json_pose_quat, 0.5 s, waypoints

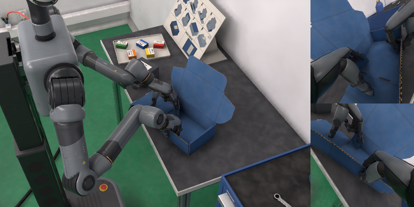R 437 -148 40, 0 0 -100, 91 41 0, 0, tips 17 39 124, 24 53 125, 6 53 125, -13 52 120. L 480 2 46, 7 -27 -96, -91 39 -17, 65, tips 17 13 122, 28 -94 127, 6 -44 75, -13 -40 67. Base. Camera 51 -1138 1271, 22 67 -70, 94 -33 -2
{"right": {"position": [0.437, -0.148, 0.040], "rotation": [0.001, 0.545, 0.839, 0.002], "gripper": 0.000, "thumb": [0.017, 0.039, 0.124], "index": [0.024, 0.053, 0.125], "middle": [0.006, 0.053, 0.125], "ring": [-0.013, 0.052, 0.120]}, "left": {"position": [0.480, 0.002, 0.046], "rotation": [0.046, 0.537, -0.832, 0.133], "gripper": 0.065, "thumb": [0.017, 0.013, 0.122], "index": [0.028, -0.094, 0.127], "middle": [0.006, -0.044, 0.075], "ring": [-0.013, -0.040, 0.067]}, "base": [0.000, 0.000, 0.000]}

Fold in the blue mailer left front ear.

{"right": {"position": [0.436, -0.148, 0.037], "rotation": [0.000, 0.546, 0.838, 0.000], "thumb": [0.021, 0.059, 0.116], "index": [0.023, 0.041, 0.120], "middle": [0.006, 0.048, 0.122], "ring": [-0.013, 0.049, 0.118]}, "left": {"position": [0.438, 0.050, 0.059], "rotation": [0.080, 0.536, -0.828, 0.142], "gripper": 0.070, "thumb": [0.017, 0.013, 0.121], "index": [0.029, -0.104, 0.124]}}
